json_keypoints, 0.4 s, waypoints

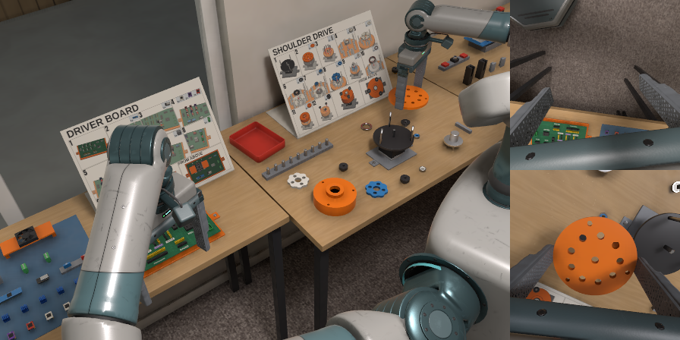R 492 -624 141, 1 -1 -100, -4 100 -1, 119. L 447 363 358, 0 0 -100, 0 100 0, 128. Base. Camera -40 654 1046, 51 -54 -66, -77 -63 -8
{"right": {"points": [491.1, -622.6, 260.7, 494.7, -693.6, 141.6, 489.5, -554.7, 139.8]}, "left": {"points": [447.1, 363.1, 478.1, 446.7, 437.3, 358.2, 446.8, 289.3, 358.0]}, "base": [0.0, 0.0, 0.000]}

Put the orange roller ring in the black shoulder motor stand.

{"right": {"points": [468.4, -493.8, 264.1, 464.4, -558.5, 144.3, 472.4, -429.7, 143.9]}, "left": {"points": [446.9, 363.7, 478.0, 446.7, 437.8, 358.1, 446.8, 289.8, 358.0]}}
